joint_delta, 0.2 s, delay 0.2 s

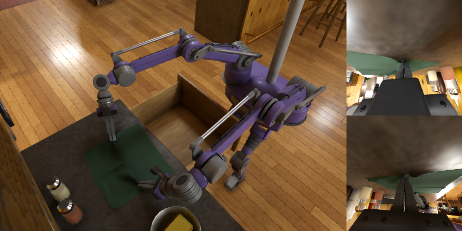R joints 14 59 88 47 76 -87, 725 -200 274, 31 63 -71, -90 44 0, 2. L joints 3 62 87 49 70 97, 750 53 273, 29 -69 -66, 92 39 0, 2. Torso joints 281. Camera 919 422 1149, -42 -49 -77, -77 64 1

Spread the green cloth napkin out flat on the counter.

R494464426435491512498 L480450441433481527498
